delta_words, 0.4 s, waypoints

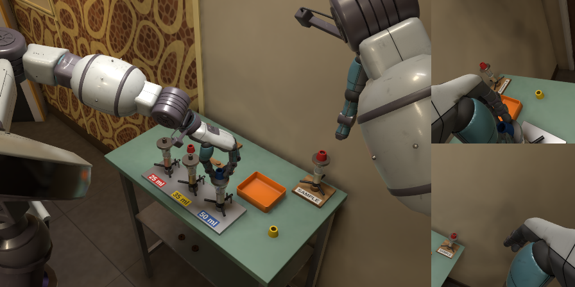R 260 389 550, 0 100 0, 75 0 66, 119, tips 21 -13 152, 30 130 154, 6 130 155. L -4 756 795, 1 100 -2, -98 1 -18, 19, tips 22 -36 154, 34 -75 155, 9 -76 154. Base. Camera 934, -1 63 77, 100 2 0

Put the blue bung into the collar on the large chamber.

R right 0t500500500 L down 5 tipaway 0 close 15t502492498i499506498m500501499 B500500500
